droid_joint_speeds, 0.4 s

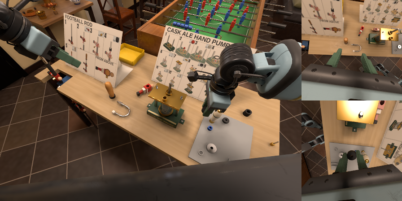R joints 103 55 -84 123 -97 90 -6, 412 -235 166, 0 0 -100, 96 -28 0, 27. L joints 107 53 -65 108 -93 80 9, 543 207 324, 35 -35 -87, -71 -71 0, 60. Torso joints 429. Base. Camera 174 -7 581, 58 -6 -81, -10 -100 0

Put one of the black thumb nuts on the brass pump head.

[0.27, -0.58, 0.15, -0.48, 0.26, 0.28, -0.52, 0.84, 0.00, 0.00, 0.00, 0.00, 0.00, 0.00, 0.00, 0.46, 0.000, 0.000, 0.000, 0.000]
